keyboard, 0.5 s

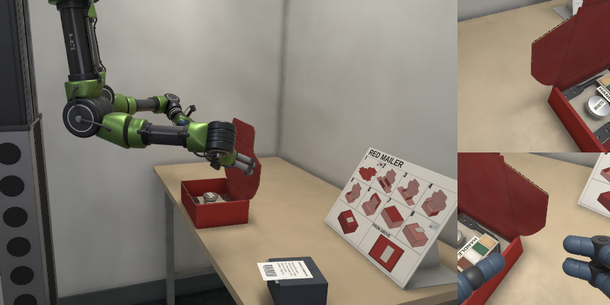R 40 328 1135, 50 57 65, 80 -4 -59, 51, tips 0 -34 131, 12 34 133, -12 33 133. L -92 328 1575, 80 56 -22, -27 0 -96, 126, tips 0 90 136, 12 -89 137, -12 -89 137. Base. Camera 553, 0 24 97, 100 -2 0

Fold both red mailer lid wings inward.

R> d3 r3 s4 i2 e2 j1 L> r2 s1 k1 q1
